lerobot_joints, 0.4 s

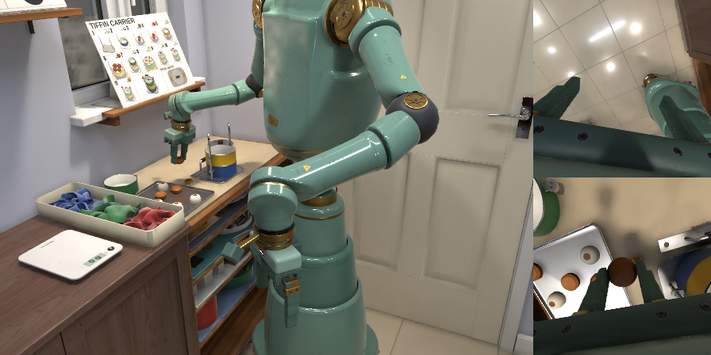R joints -8 33 -2 102 53 -102 98, 326 -419 896, 12 -17 -98, -84 -54 -1, 38. L joints 20 62 -30 78 93 -91 30, 383 524 959, 0 0 -100, 0 -100 0, 110. Torso joints 508. Base. Camera 660 1142 1489, -36 -84 -40, -91 41 -3
{"right_j1.pos": -8.1, "right_j2.pos": 32.8, "right_j3.pos": -2.0, "right_j4.pos": 102.4, "right_j5.pos": 52.6, "right_j6.pos": -101.7, "right_j7.pos": 98.0, "right_grip.pos": 34, "left_j1.pos": 20.3, "left_j2.pos": 62.0, "left_j3.pos": -30.3, "left_j4.pos": 77.8, "left_j5.pos": 92.6, "left_j6.pos": -91.2, "left_j7.pos": 29.7, "left_grip.pos": 100, "t1.pos": 508.2, "forward.pos": 0.0, "left.pos": 0.0, "turn_left.pos": 0.0}

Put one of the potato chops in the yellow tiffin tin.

{"right_j1.pos": -28.9, "right_j2.pos": 30.7, "right_j3.pos": 15.4, "right_j4.pos": 118.0, "right_j5.pos": 57.7, "right_j6.pos": -109.9, "right_j7.pos": 120.8, "right_grip.pos": 31, "left_j1.pos": 20.4, "left_j2.pos": 62.0, "left_j3.pos": -30.4, "left_j4.pos": 77.8, "left_j5.pos": 92.5, "left_j6.pos": -91.2, "left_j7.pos": 29.7, "left_grip.pos": 100, "t1.pos": 507.8, "forward.pos": 0.0, "left.pos": 0.0, "turn_left.pos": 0.0}
